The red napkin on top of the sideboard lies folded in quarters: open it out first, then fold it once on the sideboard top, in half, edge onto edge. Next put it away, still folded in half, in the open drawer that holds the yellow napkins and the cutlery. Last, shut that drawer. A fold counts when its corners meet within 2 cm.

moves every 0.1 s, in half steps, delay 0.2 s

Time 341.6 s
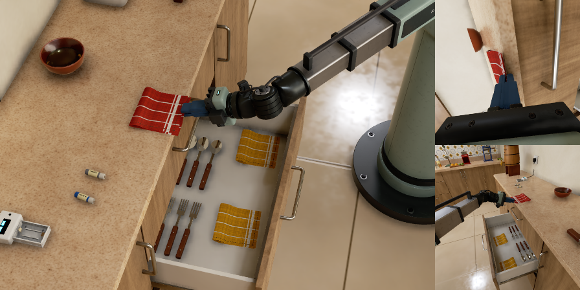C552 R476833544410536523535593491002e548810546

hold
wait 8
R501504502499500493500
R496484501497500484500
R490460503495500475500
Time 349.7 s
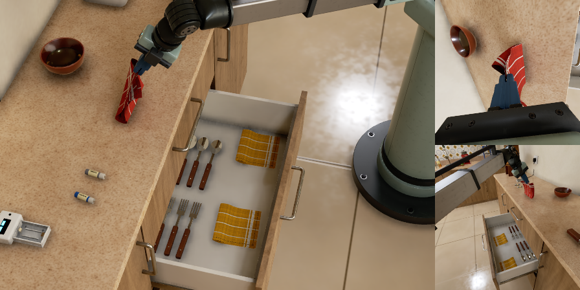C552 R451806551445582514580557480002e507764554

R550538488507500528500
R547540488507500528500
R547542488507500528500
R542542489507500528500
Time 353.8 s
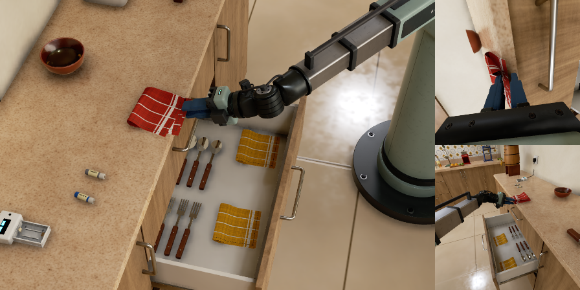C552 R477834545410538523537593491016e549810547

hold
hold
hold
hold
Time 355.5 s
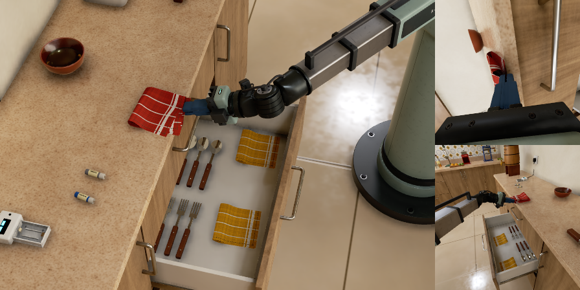C552 R477833545410536523535593491002e549810547

R478440505493500469500
R475438505493500472500
R472438507493500475500
R471440508494500477500
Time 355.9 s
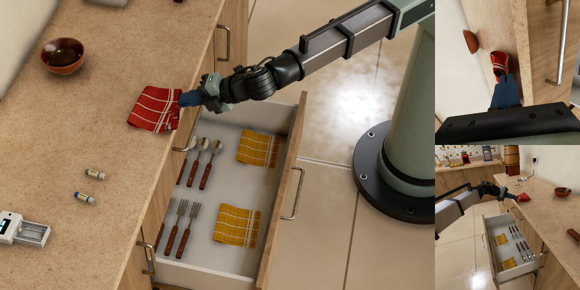C552 R474823546418554521552584487002e541793548

R465440508494500477500
R464444509494500477500
R460448512494500477500
R459452510495500478500
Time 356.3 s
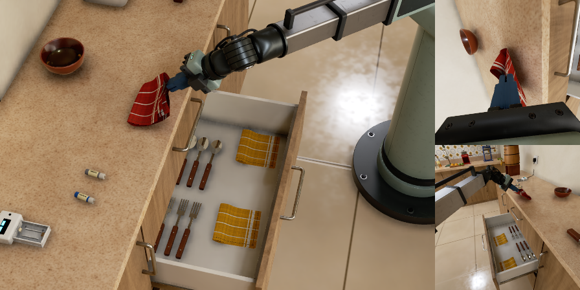C552 R467811548428567518565574483002e529775551

R456456510495500478500
R456460510495500478500
R455460511494500477500
R459466510495500478500
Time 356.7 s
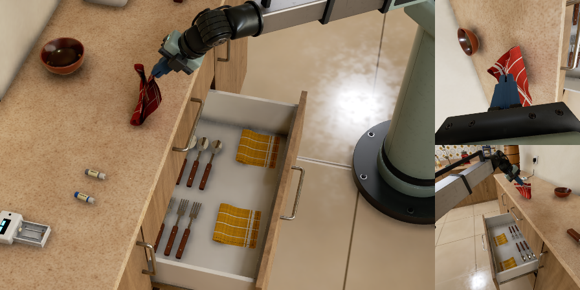C552 R458802550440578515576562481002e514761553

R464470509496500483500
R472476507497500487500
R485488504
hold
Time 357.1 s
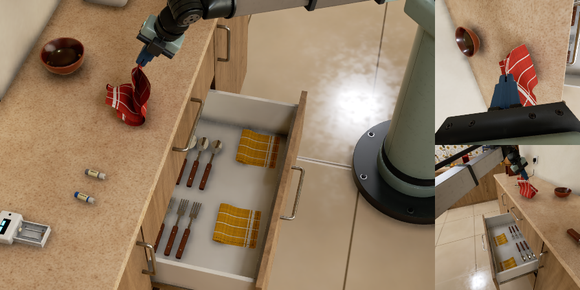C552 R451795552450586513583551479002e501752556

hold
hold
hold
hold
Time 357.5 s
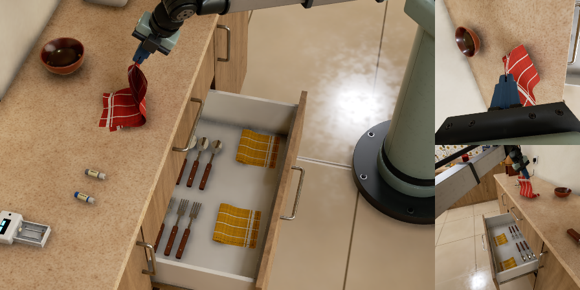C552 R450795552451586512584551479002e500751556

R500500500499500498500
hold
hold
hold
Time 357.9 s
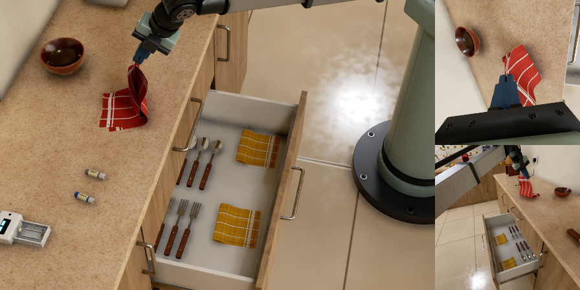C552 R450795552451587512584550479002e500751556

hold
hold
hold
hold
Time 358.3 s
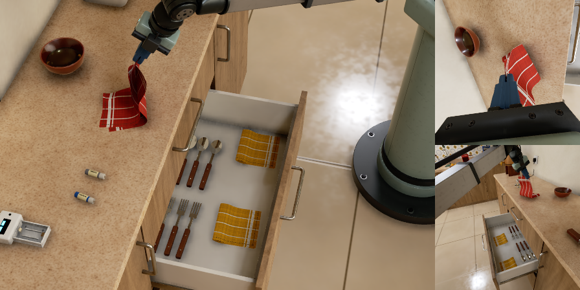C552 R450795552451587512584550479002e500751556

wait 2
R484486503497508497500
R469472507492514493500
R459464510489516493500
R462468510489514493500
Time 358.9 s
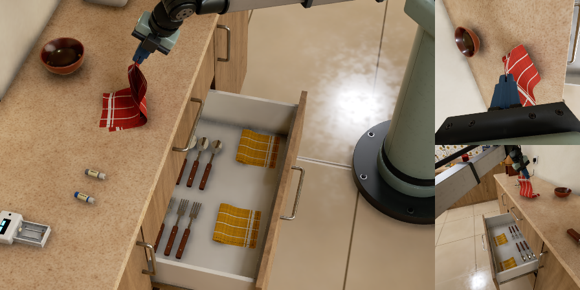C552 R449793553453587513584549475002e496748556

R464476509491514495500
R464480509492514496500
R464484509493514495500
R465488508495512497500
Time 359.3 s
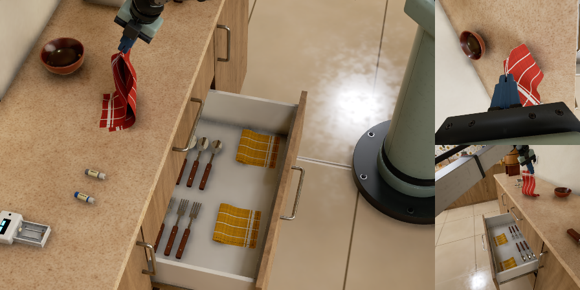C552 R441787555458590511582543463002e486741559

R471492506496508498500
R481494505497506500500
R488496504497504500500
hold
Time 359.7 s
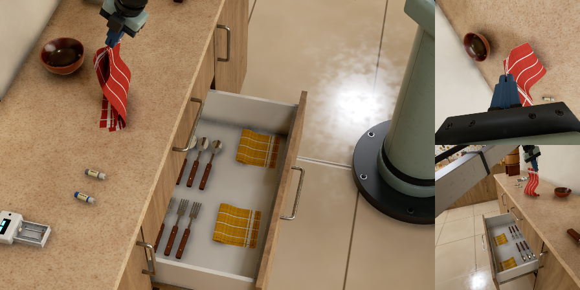C552 R434785556460591511580540456002e479739560

hold
hold
hold
hold
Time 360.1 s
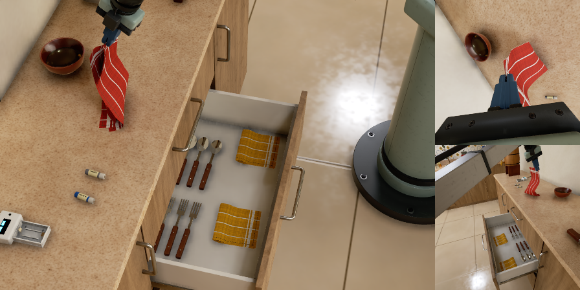C552 R433785557460591510580540455002e478739560

hold
R530516489505496509500
R558532479509494521500
R575542472511492527500
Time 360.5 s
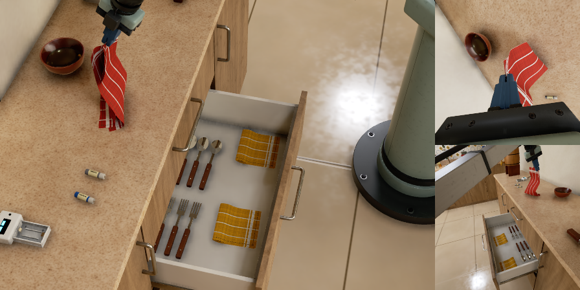C552 R434785557460591510580540455002e481740559

R572542475512492524500
R572544475512490524500
R566542477512492524500
R562546478512492524500
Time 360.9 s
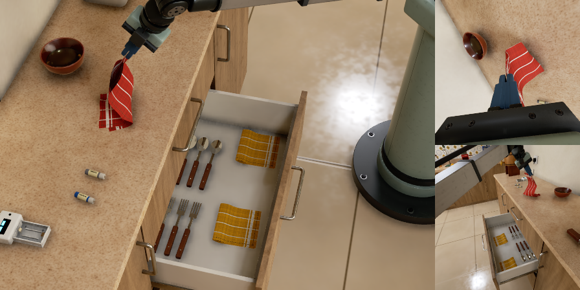C552 R448793551445582515574556463002e504753553

R556548480512494521500
R553548483511494520500
R552550481511494517500
R550550482511494517500
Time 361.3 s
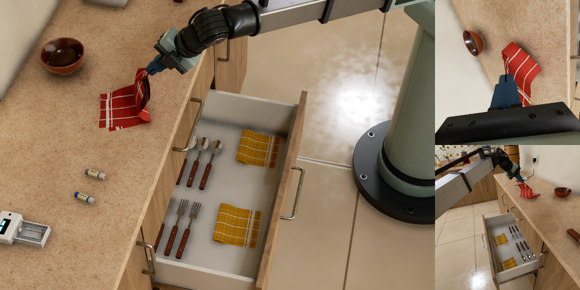C552 R460803547432571518565570472002e523768549

R549550481511494520500
R544550485512496521500
R540550486510496522500
R532550489510496522500
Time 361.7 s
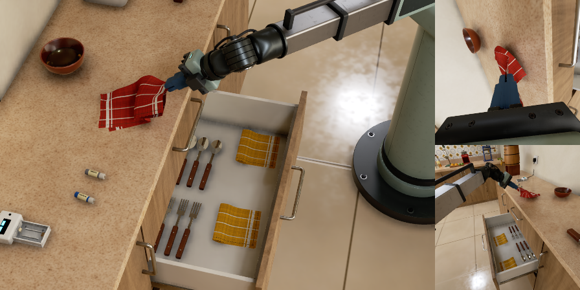C552 R471813543422559520556580481002e538783545

R531550490510498525500
R525548493509498524500
R521546494508498522500
R515542496505500516500
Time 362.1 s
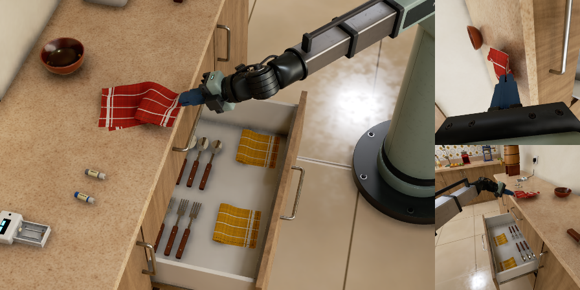C552 R477823541413544523542590488002e548800543

R509540498504500512528
R503530500502500509500
R502522499501500507500
R502512499
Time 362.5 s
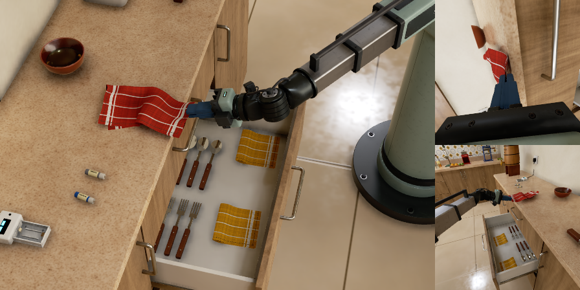C552 R480832540409533523532594492002e552811542

hold
R504500499
R510500497
R520498496
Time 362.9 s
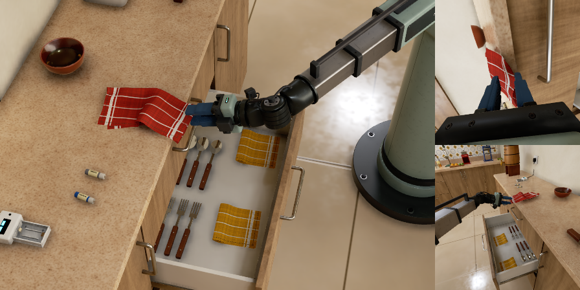C552 R480834540408531524530595492030e553813542

R529498494
R531496493
R525498493
R515498496
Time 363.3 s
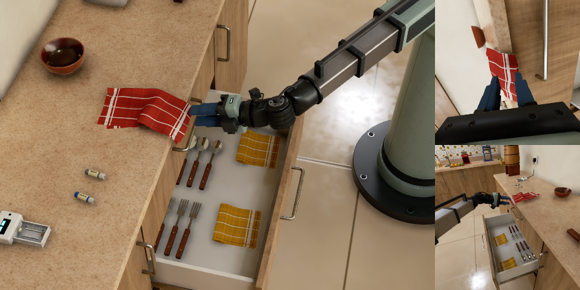C552 R485833539408531524530595492030e557813541

hold
hold
hold
hold
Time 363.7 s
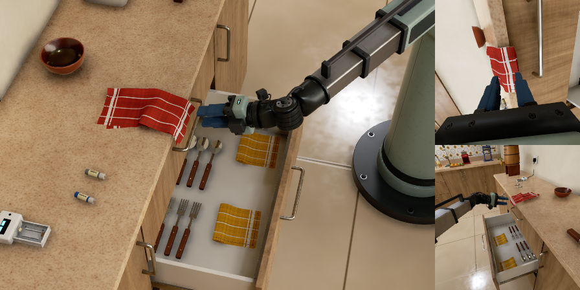C552 R487833538408531524530595492030e559813541

hold
hold
R499488498488504492540
R499474498475510485500
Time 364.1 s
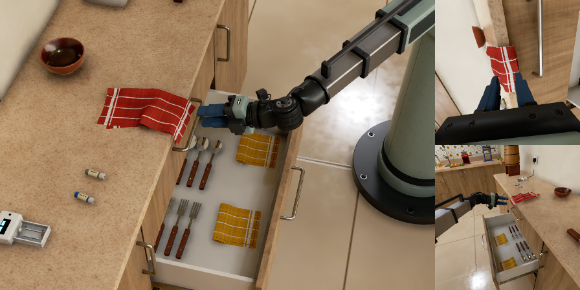C552 R487833538408531524530595492030e559813541

R497466497469512481500
R497468497469514481500
R494470499469514481500
R492472499469514481500
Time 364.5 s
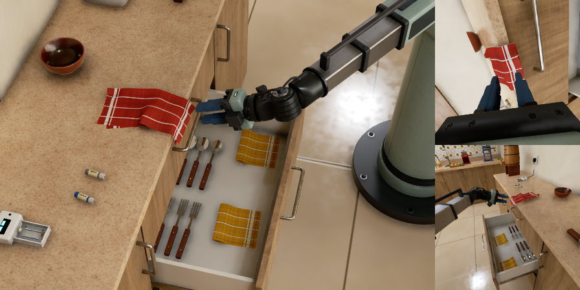C552 R487828538413544523538589475037e555800540

R487474500471516483500
R482478500472520481500
R476482502476522480500
R471482503476524480500
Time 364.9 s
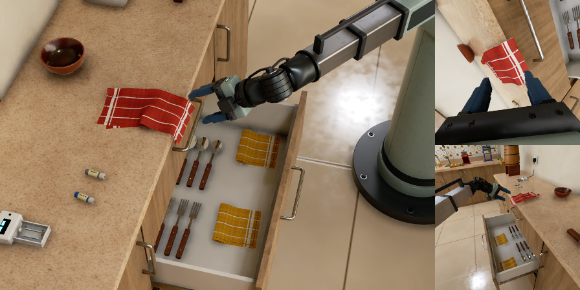C552 R485822538422559521544576452070e548788541

R473484504476524480500
R473482504476524480500
R473484504476524480500
R473484501476524483500
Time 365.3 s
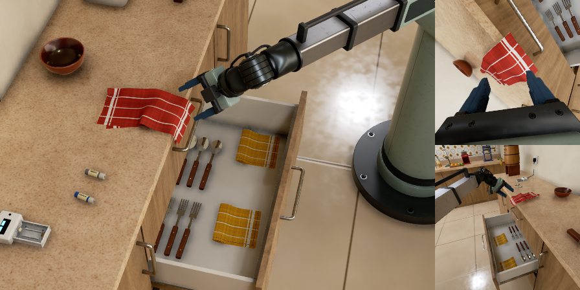C552 R480819538435573522544559433070e535778541

R471484503475524482500
R470484504475522482500
R471482503476522480500
R473484504476524480500
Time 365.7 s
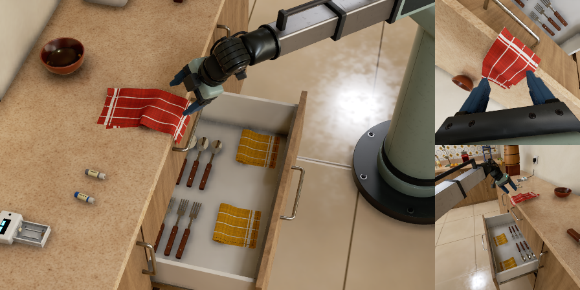C552 R474815539449584518538541417070e522770543

R471486503479524481500
R470488504481526482500
R468490505482530481500
R468492505486532480500
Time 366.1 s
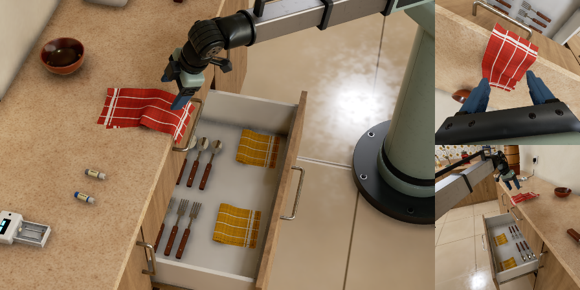C552 R468812540463592511527522406070e509763546

R468494505489530480500
R467496504489530480500
R468496505489532480500
R468496505489532480500
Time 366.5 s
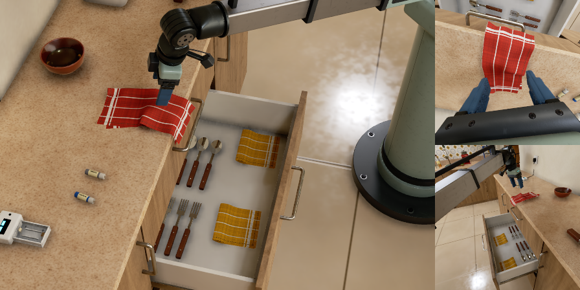C552 R462811541478597508508510401070e494759548

R468494505489532480500
R469496507490530482500
R474496506490524485500
R481498502493518488500
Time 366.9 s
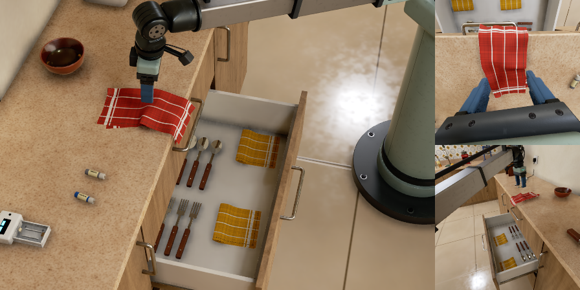C552 R455810542493600504486503401070e480757551

hold
R496500501499504498500
hold
hold
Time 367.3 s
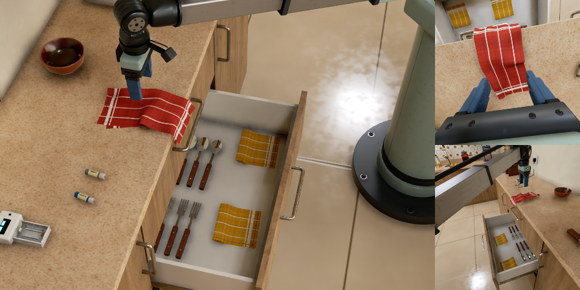C552 R452809542500600500476500403070e474756552

R512502490505486509474
R523504481510474515500
R532504476514468520500
R528506477512468521500
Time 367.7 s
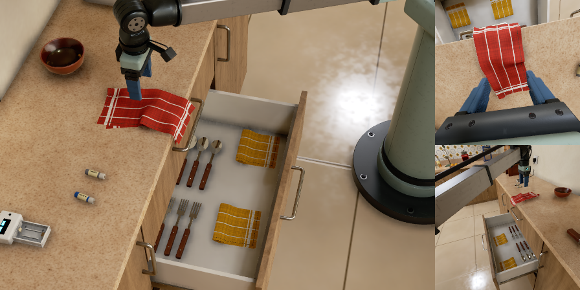C552 R453809541496600502481501402070e479757549

R529506476512466521500
R529506476511466520500
R528504477511468520500
R528504477512468521500
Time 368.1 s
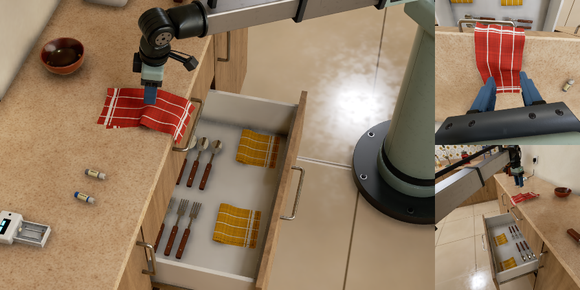C552 R459811536481598508503509400044e493759543

R528506477514468520500
R529508479515470519500
R528512480519472520500
R525514483523476522500
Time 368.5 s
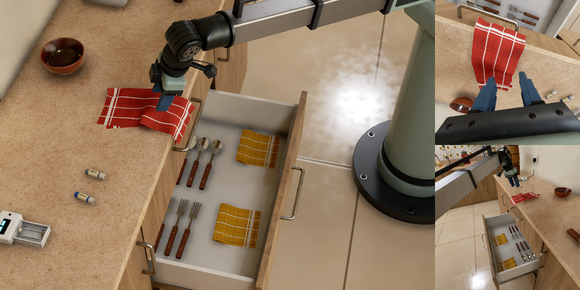C552 R465812532466593510524519405044e507763538

R523516481525478521500
R522516482525478521500
R525516483525478521500
R526516484525478521500
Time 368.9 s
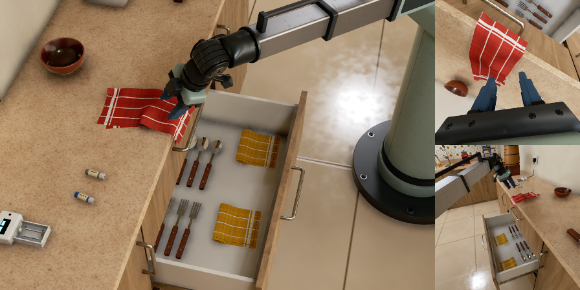C552 R470815528450585518536539415044e520770531

R525518483525478521500
R525518483525476521500
R525516483525478521500
R523516484525478521500
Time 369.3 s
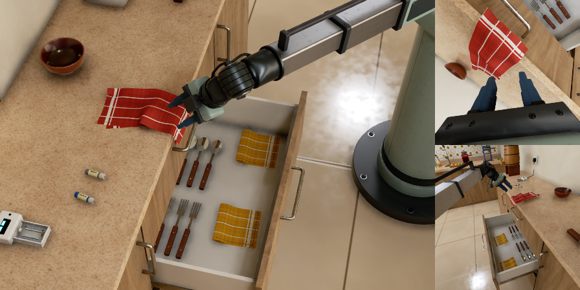C552 R475818524435572523541559430044e533780526

R522516482525478521500
R521518485525478521500
R519520485526480523500
R513522487527484524500
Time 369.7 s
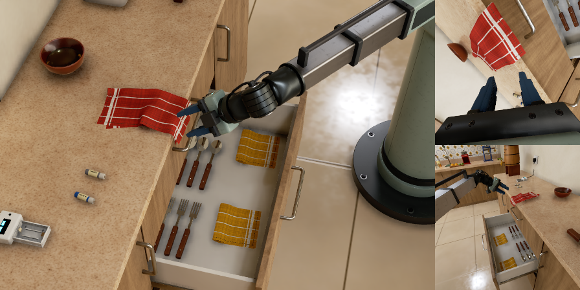C552 R479821521422558523541575448044e544791524

R507526489529490526500
R504530489527494527500
R501530492527494527500
R499530493527494527500
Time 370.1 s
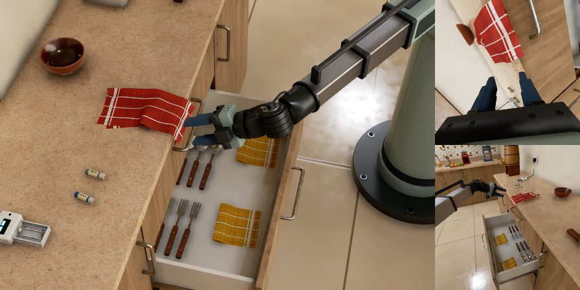C552 R482826518411538524530590469044e552805521

R499530493530494527500
R499528493527494527500
R501522494523494522500
R499518496517496517500
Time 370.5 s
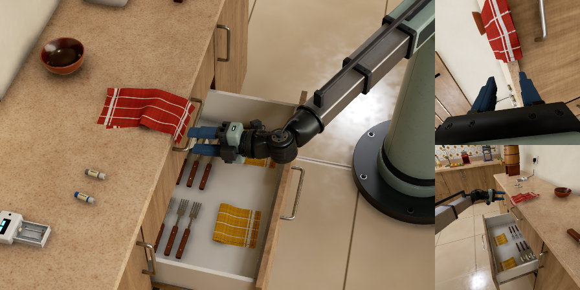C552 R482832517405516526513599489044e554822519

R499512498
R500504500503500503500
hold
R500500500
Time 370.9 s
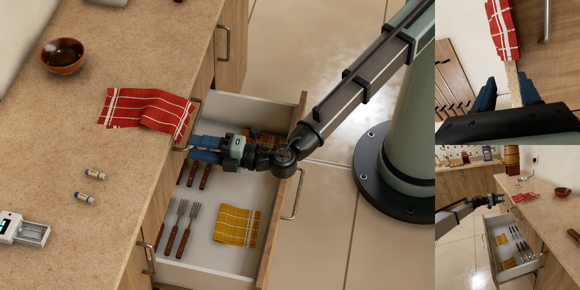C552 R482835516403503525503600499044e555829519

R500500503
R502500519
R508500535
R510500544
R510500541
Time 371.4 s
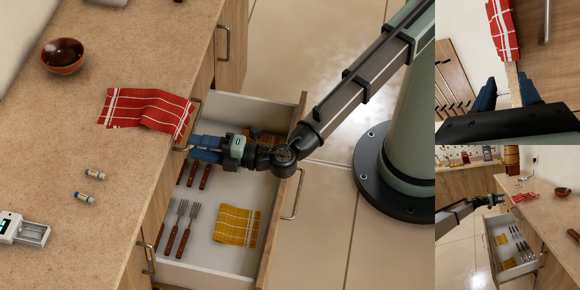C552 R482835519403503525503600499044e555829523

R506500533
R505500525
R501500514
hold
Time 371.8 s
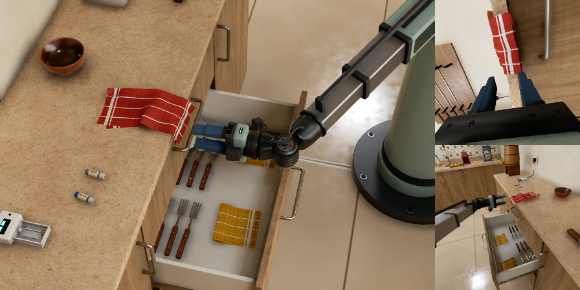C552 R484835526403503525503600499044e557829529

hold
hold
R496510501504500515486
R494518502508500529500
